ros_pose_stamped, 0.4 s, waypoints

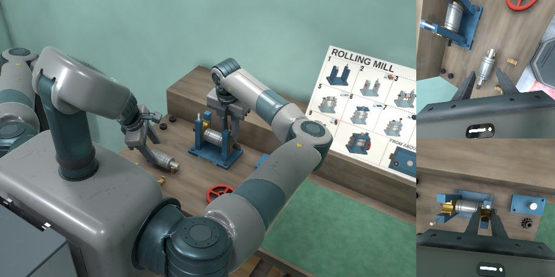R 687 51 103, 15 0 -99, 0 -100 0, 27. L 512 225 79, 40 -6 -91, -81 -48 -33, 61. Base. Camera -285 -490 1008, 65 42 -64, 55 -84 1
right_pose: {position: {x: 0.6872, y: 0.0512, z: 0.1028}, orientation: {x: -0.997, y: 0.000, z: -0.078, w: 0.001}}
right_gripper: {position: 0.0267}
left_pose: {position: {x: 0.5121, y: 0.2248, z: 0.0794}, orientation: {x: -0.839, y: 0.502, z: -0.193, w: 0.080}}
left_gripper: {position: 0.0606}
base: {forward: 0.0000, left: 0.0000, turn_left: 0.000}

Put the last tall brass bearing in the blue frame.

right_pose: {position: {x: 0.6864, y: 0.0517, z: 0.1022}, orientation: {x: -0.997, y: 0.000, z: -0.077, w: 0.001}}
right_gripper: {position: 0.0427}
left_pose: {position: {x: 0.5115, y: 0.2247, z: 0.0801}, orientation: {x: -0.829, y: 0.518, z: -0.193, w: 0.086}}
